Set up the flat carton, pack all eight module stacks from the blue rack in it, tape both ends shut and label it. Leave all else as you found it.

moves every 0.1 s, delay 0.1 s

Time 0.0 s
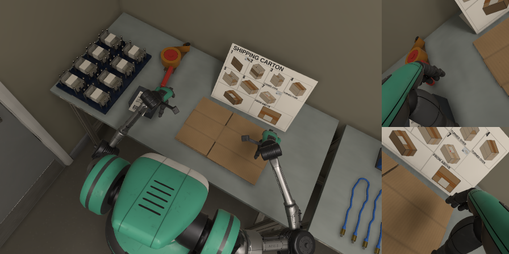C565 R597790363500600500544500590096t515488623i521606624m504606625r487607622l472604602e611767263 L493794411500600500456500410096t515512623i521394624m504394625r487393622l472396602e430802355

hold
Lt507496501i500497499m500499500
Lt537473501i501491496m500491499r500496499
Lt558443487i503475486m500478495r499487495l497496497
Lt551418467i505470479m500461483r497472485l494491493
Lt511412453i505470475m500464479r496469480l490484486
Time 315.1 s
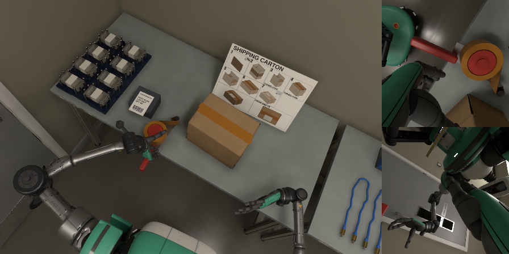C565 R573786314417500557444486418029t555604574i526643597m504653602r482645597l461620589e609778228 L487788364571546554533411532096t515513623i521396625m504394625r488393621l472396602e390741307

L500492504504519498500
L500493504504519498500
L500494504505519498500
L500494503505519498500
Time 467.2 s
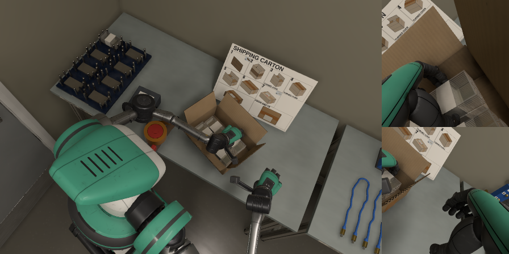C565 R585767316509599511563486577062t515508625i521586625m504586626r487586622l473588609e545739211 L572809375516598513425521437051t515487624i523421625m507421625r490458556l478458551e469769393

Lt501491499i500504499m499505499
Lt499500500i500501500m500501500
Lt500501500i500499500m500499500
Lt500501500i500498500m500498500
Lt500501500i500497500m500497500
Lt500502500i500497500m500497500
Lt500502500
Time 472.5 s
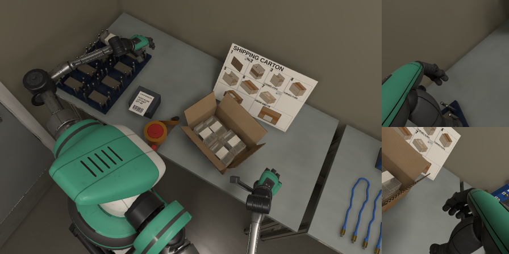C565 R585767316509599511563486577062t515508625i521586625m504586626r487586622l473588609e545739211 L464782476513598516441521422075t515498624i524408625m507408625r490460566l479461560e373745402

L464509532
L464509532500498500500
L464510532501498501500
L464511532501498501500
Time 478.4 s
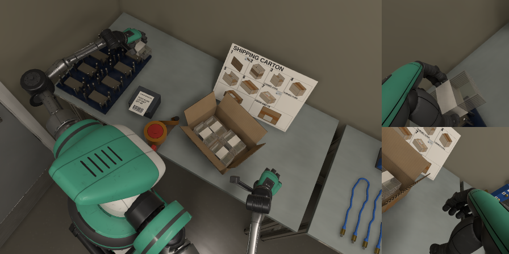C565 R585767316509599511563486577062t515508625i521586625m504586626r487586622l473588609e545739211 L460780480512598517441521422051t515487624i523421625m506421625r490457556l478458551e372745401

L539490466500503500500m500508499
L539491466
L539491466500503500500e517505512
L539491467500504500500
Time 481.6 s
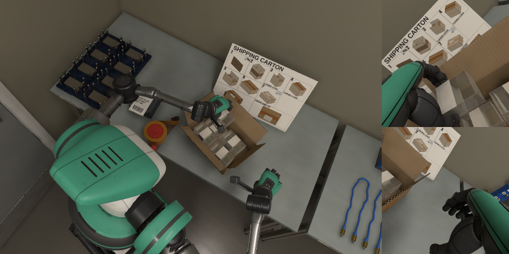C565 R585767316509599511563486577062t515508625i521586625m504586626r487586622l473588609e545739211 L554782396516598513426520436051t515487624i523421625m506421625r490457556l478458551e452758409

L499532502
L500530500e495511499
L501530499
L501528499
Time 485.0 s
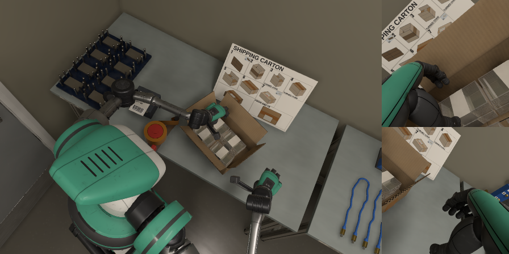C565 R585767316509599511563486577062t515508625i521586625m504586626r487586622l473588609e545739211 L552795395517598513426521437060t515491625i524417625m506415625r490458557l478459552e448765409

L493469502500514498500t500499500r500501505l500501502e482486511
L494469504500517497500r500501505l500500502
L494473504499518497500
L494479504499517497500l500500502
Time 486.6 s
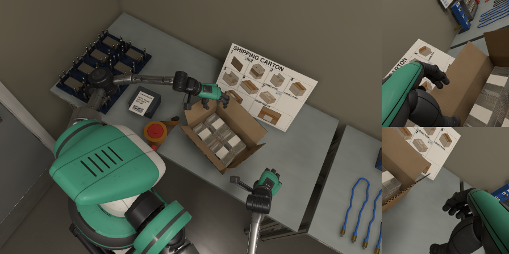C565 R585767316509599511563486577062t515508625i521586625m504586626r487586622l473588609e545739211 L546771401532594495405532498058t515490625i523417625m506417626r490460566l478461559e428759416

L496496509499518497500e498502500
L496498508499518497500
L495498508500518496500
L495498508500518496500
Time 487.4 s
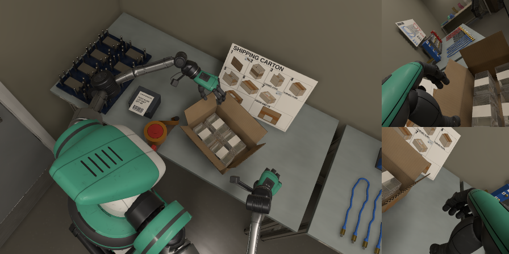C565 R585767316509599511563486577062t515508625i521586625m504586626r487586622l473588609e545739211 L543769407535591478418541541058t515490625i523417625m506417626r490460566l478461559e431763415

L497500507499518496500
L497500507500517497500
L498500505500514498500
L498500504500510498500
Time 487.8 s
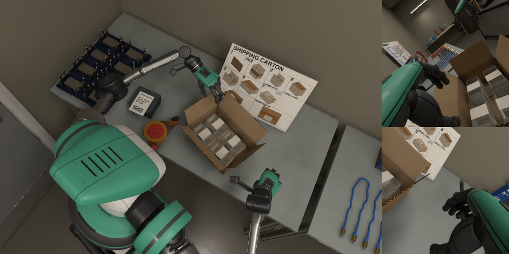C565 R585767316509599511563486577062t515508625i521586625m504586626r487586622l473588609e545739211 L541769409533589468434546559058t515490625i523417625m506417626r490460566l478461559e439763413

L499500502500505499500
hold
hold
hold
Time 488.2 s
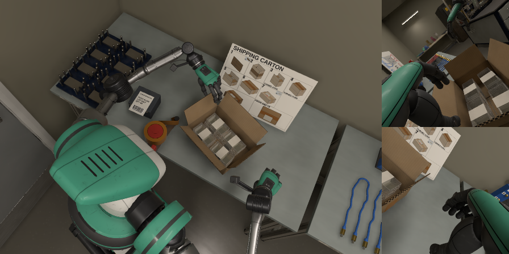C565 R585767316509599511563486577062t515508625i521586625m504586626r487586622l473588609e545739211 L541769410531588464443547567058t515490625i523417625m506417626r490460566l478461559e443762412

Li500499501
Lt500505500i500493501m500496500r500501505l501501502
Lt500513501i499485501m499489501r499498526l501503515
Lt500519499i498484499m498482500r497472551l499490538
Lt501517498i498485498m498482500r497443550l493458546
Lm499488499r499443529l492438529
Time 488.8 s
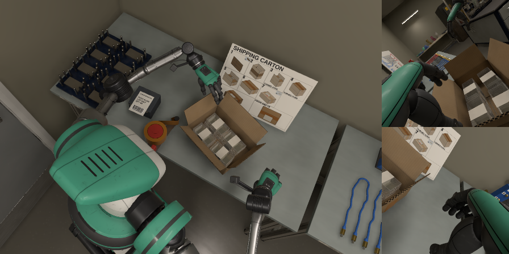C565 R585767316509599511563486577062t515508625i521586625m504586626r487586622l473588609e545739211 L541769410531588464442547567083t515502625i523403626m505406626r489458594l480464577e443762412

Lr500463506l494448506
Lr500483498l499474494
Lr500489498l500490495
L498500501r500493499 B500500499
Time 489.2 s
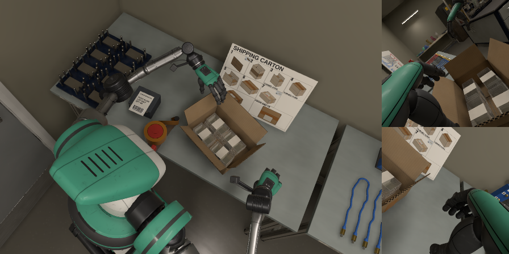C565 R585767316509599511563486577062t515508625i521586625m504586626r487586622l473588609e545739211 L541769410531588464442547567096t515512623i522394624m504394625r488400623l472402606e443762412

L497500505l499494497 B498499497
L494500509500499500500 B496498493
L492499513500498500500e493496503 B494496489
L489498517500497500500 B492495486
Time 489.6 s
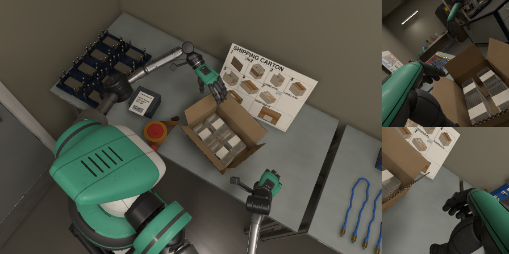C565 R585767315509599511563486576062t515508625i521586625m504586626r487586622l473588609e544739209 L540769411530588464443547567096t516512623i521394624m504394625r488393622l472397603e443762412

L488499521500496500500 B490494483
L486499524500496500500 B489493481
L484500526500496500500 B489492479
L484499528501496500500 B488492478
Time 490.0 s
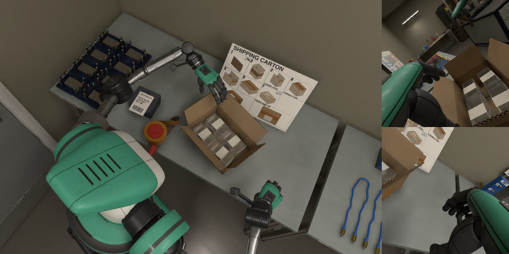C565 R584767304509599511567486573062t515508625i521586625m504586626r487586622l473588609e538739201 L540769411531588464443547567096t516512623i521394624m504394625r488393622l472396602e444760409

L484500528501495500500 B487492477
L483499528500495500500 B487492477
L483499526500496500500 B488493478
L486499525500496500500e492493504 B489493480
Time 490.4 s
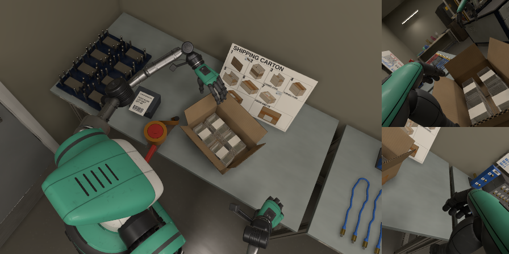C565 R583767289510599510571486568062t515508625i521586625m504586626r487586622l473588609e531739189 L540769411531588464442547567096t516512623i521394624m504394625r488393622l472396602e446760405

L488500523500496500500 B490494482
L490500519500497500500 B492495484
L491501514500498501500 B493496488
L494500511 B495496492
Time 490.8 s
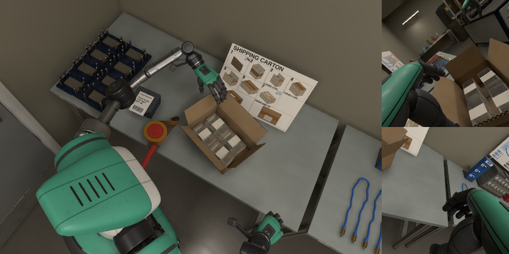C565 R581767277511599510575486565062t515508625i521586625m504586626r487586622l473588609e524739180 L540769411531588464443547567096t516512623i521394624m504394625r488393622l472396602e448758402

L497500506500499500500 B497498495
hold
L500501501
hold
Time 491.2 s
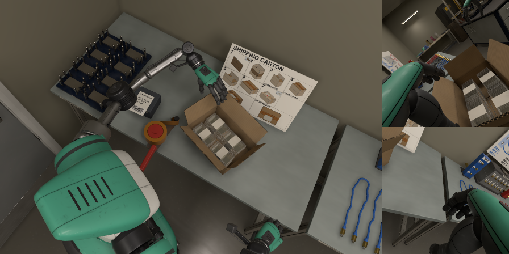C565 R581767273511599509576486563062t515508625i521586625m504586626r487586622l473588609e521739177 L540769410531588464443547567096t516512623i521394624m504394625r488393622l472396602e449757400

hold
hold
Rt510491500i500507500m500509500r500509500l499508497
Rt512490501i500505500m500513500r500513499l501508497
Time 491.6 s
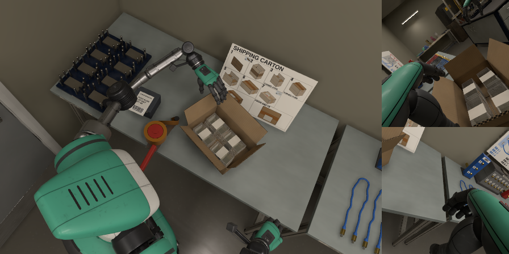C565 R581767273511599509576486563062t515508625i521586625m504586626r487586622l473588609e521739177 L540769410531588464443547567096t516512623i521394624m504394625r488393622l472396602e449757400

Rt512490500i500505500m500513500r500512499l501508497
Rt511489498i500503500m500513499r500509499l500507496
Rt511491497m500511499r500506500l499507497
Rt511493497i500503500m500509499r500505500
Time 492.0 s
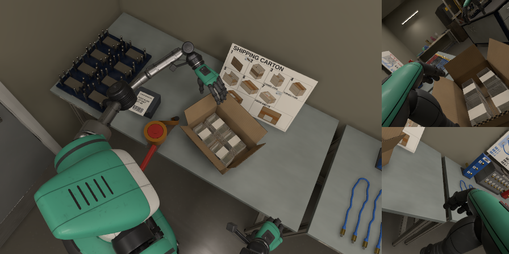C565 R581767273511599509576486563085t529496625i521592625m504601626r487600621l474597606e521739177 L540769410531588464443547567096t516512623i521394624m504394625r488393622l472396602e449757400

Rt512497497r500504500l499505497
Rt512499497i500502500r500504500
Rt511500497i500502500r500504500
Rt510500497i500502500r500504500l500499501
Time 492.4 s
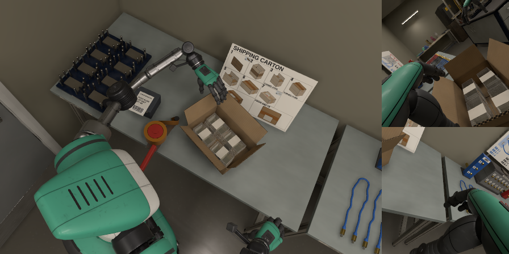C565 R581767273511599509576486563096t544489621i521595625m504609625r487606621l472603603e521739177 L540769410531588464443547567096t516512623i521394624m504394625r488393622l472396602e449757400

Rt507501498i500502500l500498501
Rt506501499i500502500l500499501
Rt505501499i500502500l500501499
Rt506501498i500503500l500501500
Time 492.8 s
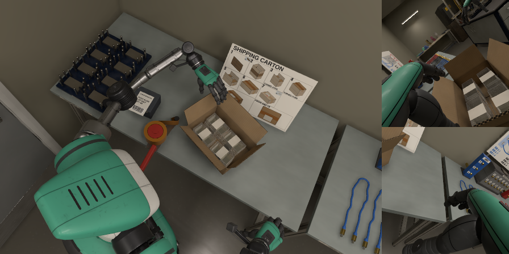C565 R581767273511599509576486563096t554490618i521598625m504609625r487610621l472602604e521739177 L540769410531588464443547567096t516512623i521394624m504394625r488393622l472396602e449757400

R500499501502502502500t511501496i500503500l500501500
R501499503503504504500t511501495i500503499
R502499505505506505500t509501496i500504499
R503498506507507507500t510502495i500504499
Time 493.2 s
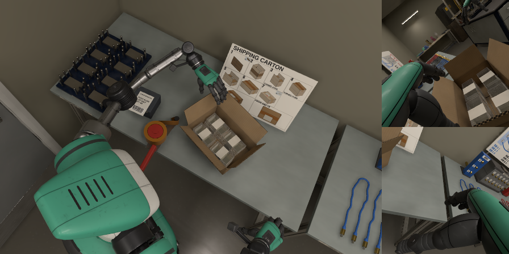C565 R581767274509599511578486562096t563491615i521601625m504609625r487610621l472603603e522739178 L540769410531588464443547567096t516512623i521394624m504394625r488393622l472396602e449757400

R504497507508509509500t509501495i500502500
R504497509509512511500t510502494i500503499
R505497511511514513500t510502494i500504499
R505496513513516515500t509502494
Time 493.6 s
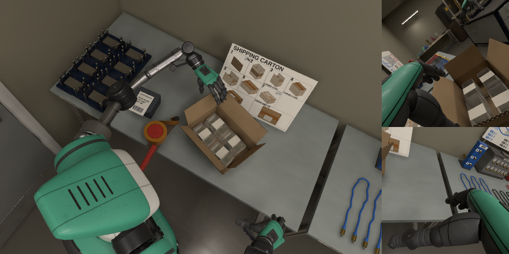C565 R582766277500598520585490551096t575493609i521605624m504609625r487610621l472602604e525740180 L540769410531588464443547567096t516512623i521394624m504394625r488393622l472396602e449757400

R507496514514517517500t508502494
R507495515515519519500t510503492
R509495516515521521500t509503492
R510495517516523523500t508503493
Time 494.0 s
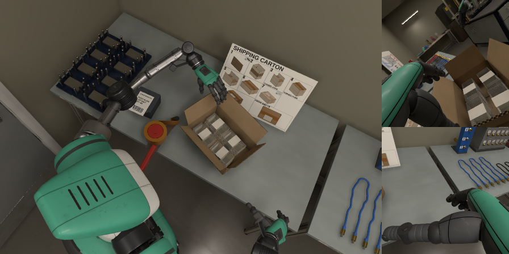C565 R584764284483589543597506526096t588496600i522609623m504609625r487610621l472602603e530742183 L540769410531588464443547567096t516512623i521394624m504394625r488393622l472396602e449757400

R511495518516524525500t507503493
R512495518516525527500t506502494
R513496519516527529500t506503493
R514497519516529531500t506503493e515511516
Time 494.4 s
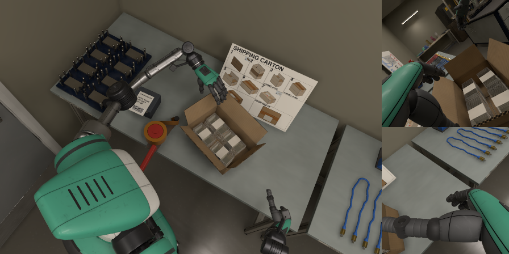C565 R588761292474568568592538497095t598500591i522609623m504609625r487610621l472602603e537744188 L540769410531588464443547567096t516512623i521394624m504394625r488393622l472396602e449757400

R514499518515529533500t506503493
R514502517514530535500t505502494
R515502517513531536500t505503493e514513518
R514505516512531537500t506505491
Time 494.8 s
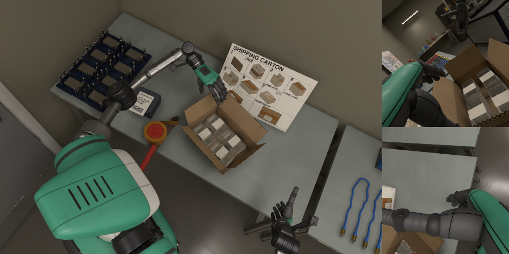C565 R593760300480543588565573479092t605503583i522609623m504609625r487610621l472602603e543748195 L540769410531588464443547567096t516512623i521394624m504394625r488393622l472396602e449757400

R513508516511531539500t507505489e512515520
R512511515509531540500t507505488
R510514514507530542500t506505488e510516521
R507516513505529543500t505506489
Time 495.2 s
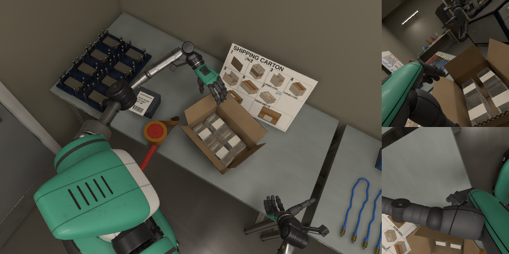C565 R601762308509521597497598479086t614508570i522609623m504609625r487610621l471603603e548754203 L540769410531588464443547567096t516512623i521394624m504394625r488393622l472396602e449757400

R504518513504528543500e508518521
R501519512502527543500
R498521511500526544500e505518521
R496519511498525544500
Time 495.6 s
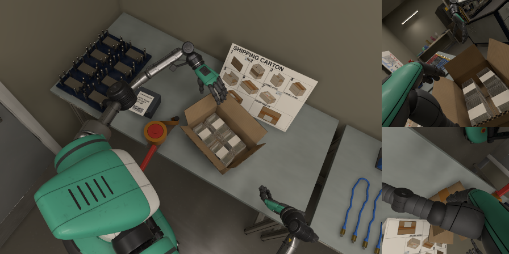C565 R604770313532529590436576498080t619514559i522609623m504609625r487610621l471603603e552761212 L540769410531588464443547567096t516512623i521394624m504394625r488393622l472396602e449757400

R493521511497523543500e503517521
R491520511496520542500
R489519510495518541500e501517519
R488517510493517540500
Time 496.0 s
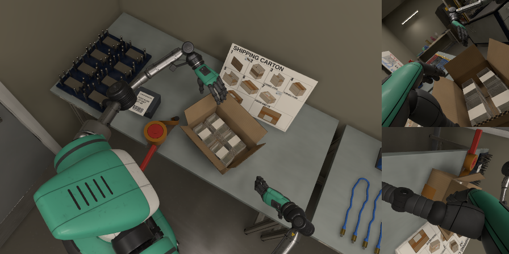C565 R601779317534554577406525523080t619514559i522609623m504609625r487610621l471602603e553767220 L540769410531588464443547567096t516512623i521394624m504394625r488393622l472396602e449757400

R486516509492515538500e499516517
R486512509493513536500
R486512508493511534500e497514515
R487510508493510531500
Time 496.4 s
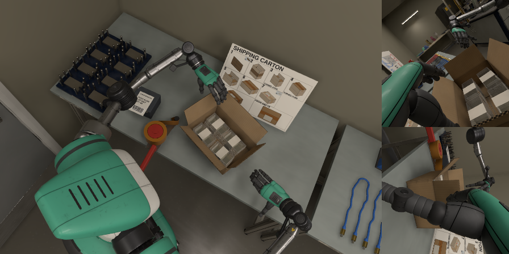C565 R595787320513575565413477544080t619514559i522609623m504609625r487610621l471602603e553773227 L540769410531588464443547567096t516512623i521394624m504394625r488393622l472396602e449758400

R487509507493508528500e497511513
R489507506493506526500
R490505505494505523500
R491505504494504520500e497508508
